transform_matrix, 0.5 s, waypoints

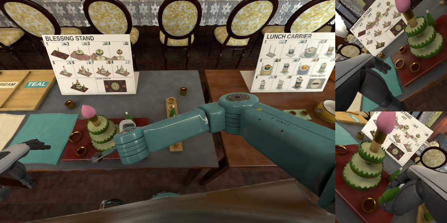R 356 109 112, -1 17 -98, 100 7 0, 21, tips 15 28 124, 22 63 126, 4 63 125. L 295 379 145, 0 0 -100, -100 0 0, 96, tips 15 12 123, 21 -106 124, 4 -106 125. Base. Head -8 55. Camera 121 -10 610, 57 -8 -82, -14 -99 0
right matrix: -0.066 0.998 -0.008 0.356 0.983 0.066 0.174 0.109 0.174 0.004 -0.985 0.112; gripper: 0.021; thumb: 0.015 0.028 0.124; index: 0.022 0.063 0.126; middle: 0.004 0.063 0.125
left matrix: 0.000 -1.000 0.000 0.295 -1.000 0.000 0.001 0.379 -0.001 0.000 -1.000 0.145; gripper: 0.096; thumb: 0.015 0.012 0.123; index: 0.021 -0.106 0.124; middle: 0.004 -0.106 0.125
base: 0.000 0.000 0.000
head: -0.139 0.960

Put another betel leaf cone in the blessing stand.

right matrix: -0.057 0.998 -0.006 0.346 0.983 0.057 0.174 0.131 0.174 0.004 -0.985 0.086; gripper: 0.006; thumb: 0.018 0.045 0.119; index: 0.021 0.050 0.122; middle: 0.004 0.060 0.124
left matrix: 0.000 -1.000 0.000 0.295 -1.000 0.000 0.000 0.379 0.000 0.000 -1.000 0.144
